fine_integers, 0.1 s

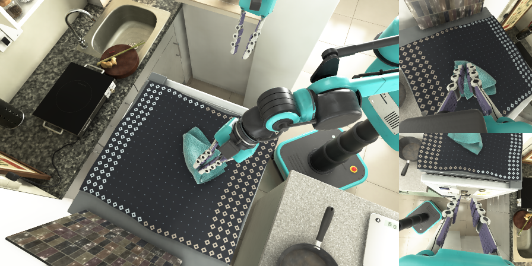R 633 -268 1440, 39 31 -87, 62 -79 0, 26. L 862 9 1412, 64 0 -77, 39 -87 32, 7. Camera 888 166 2041, -7 -36 -93, -94 35 -6
63341,-26813,143962,-27238,-9371,-7311,2646,86163,941,141195,27069,7242,9693,670

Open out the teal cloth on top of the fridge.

63315,-26830,143966,-27241,-9376,-7308,2646,87907,2992,138109,26953,7178,10046,591
